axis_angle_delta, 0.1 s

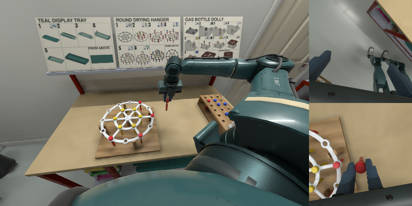R 406 -379 1044, 18 -11 -98, -51 -86 0, 20. L 406 398 1162, 0 0 -100, 0 -100 0, 110. Base. Head -37 42. Camera 96 -51 1412, 59 -45 -67, -61 -79 0

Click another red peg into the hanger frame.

right position: 2.8 4.7 0.0; rotation: 0.65 -0.72 0.25 0.3; gripper: 0.0
left position: 0.0 0.0 0.0; rotation: -0.97 0.20 0.13 0.1
base: 0.0 0.0 0.0
head: 0.1 0.0
